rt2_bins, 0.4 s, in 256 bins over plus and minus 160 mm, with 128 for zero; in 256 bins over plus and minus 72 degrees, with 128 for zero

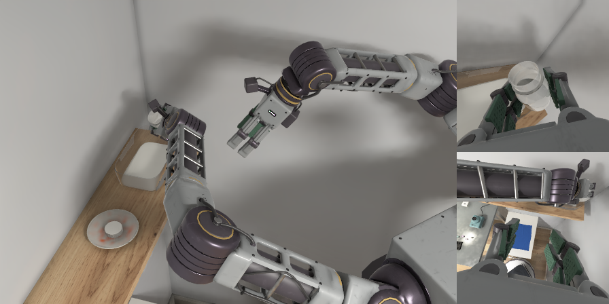R 456 296 291, 34 44 -84, 66 -74 -12, 60. L 790 355 126, 84 -8 -53, 33 -69 64, 50. Camera -308 763 1054, 65 -36 -67, -49 -87 0

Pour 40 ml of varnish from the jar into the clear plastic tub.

0 128 128 128 128 128 128 118 99 153 128 144 128 120 162
